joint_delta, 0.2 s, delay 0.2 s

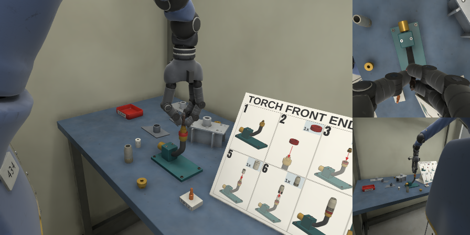R joints 149 1 -131 117 -31 38 -150, 582 99 177, 0 -1 -100, 99 -12 0, 0, tips 0 -12 176, 15 2 175, -15 12 178. Torso joints 554. Camera 212 -502 495, 46 79 -41, 87 -49 2

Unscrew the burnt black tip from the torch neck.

R510492486502524501386503t500496500i500504500m500504500 T501
